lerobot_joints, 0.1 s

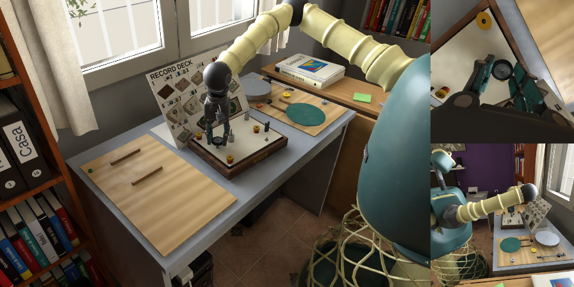R joints 109 33 72 112 -78 -78 -26, 662 -35 99, 0 0 -100, 98 18 0, 40. Torso joints 480. Base. Camera 383 780 734, 26 -75 -61, -95 -33 -1
{"j1.pos": 109.0, "j2.pos": 33.4, "j3.pos": 72.1, "j4.pos": 111.8, "j5.pos": -77.9, "j6.pos": -77.8, "j7.pos": -25.9, "grip.pos": 36, "t1.pos": 480.4, "forward.pos": 0.0, "left.pos": 0.0, "turn_left.pos": 0.0}

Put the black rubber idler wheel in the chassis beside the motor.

{"j1.pos": 108.8, "j2.pos": 33.5, "j3.pos": 71.8, "j4.pos": 111.8, "j5.pos": -78.1, "j6.pos": -77.6, "j7.pos": -26.0, "grip.pos": 1, "t1.pos": 480.4, "forward.pos": 0.1, "left.pos": 0.0, "turn_left.pos": 0.0}
